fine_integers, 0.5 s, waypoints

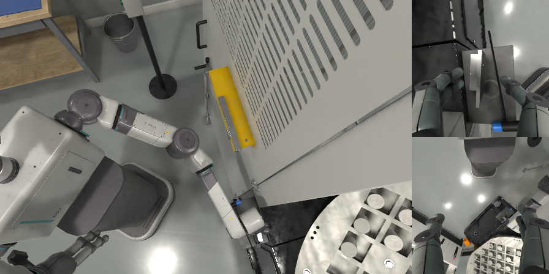R 328 -73 656, 0 0 -100, 0 100 0, 126, tips 0 -75 146, 12 74 147, -12 74 147. L 736 203 43, 28 -10 -96, -78 -60 -17, 65, tips 0 44 145, 12 -38 147, -12 -38 147. Camera 519 156 1270, -15 26 -96, 87 49 -1
32850,-7294,65609,19,31405,14,12610,0,-7489,14559,1152,7365,14673,-1151,7365,14673,73553,20297,4348,-27300,13922,-4584,6516,0,4446,14543,1151,-3802,14677,-1152,-3759,14669

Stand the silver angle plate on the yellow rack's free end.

32781,-7267,65629,20,31404,4,12610,0,-7487,14559,1152,7360,14675,-1152,7360,14675,73622,20341,3955,-27274,13910,-4614,3340,0,2568,14548,1151,-2244,14684,-1152,-2300,14676
